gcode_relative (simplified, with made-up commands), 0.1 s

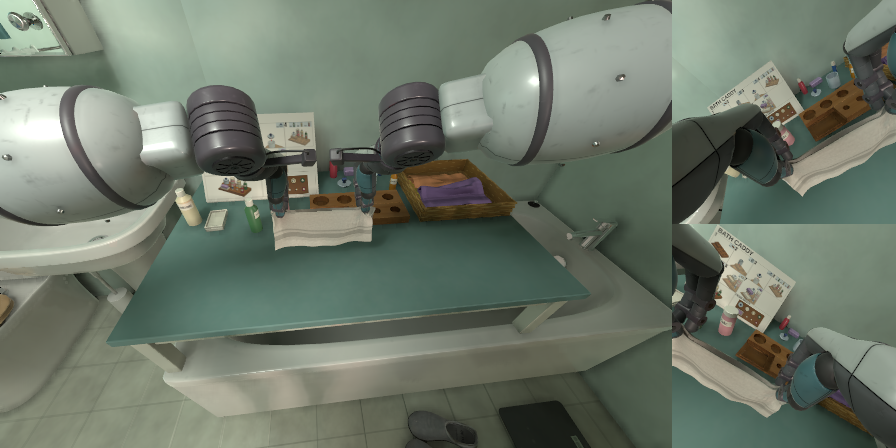R 680 -118 206, 7 0 -100, 100 0 7, 0, tips 20 46 153, 30 64 155, 6 63 154. L 679 75 209, 7 0 -100, -100 0 -7, 0, tips 22 -46 153, 30 -67 155, 6 -65 155. Base. Head -6 41. Camera 237 -8 536, 75 -7 -66, -10 -100 0

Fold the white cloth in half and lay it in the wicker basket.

G4 P0
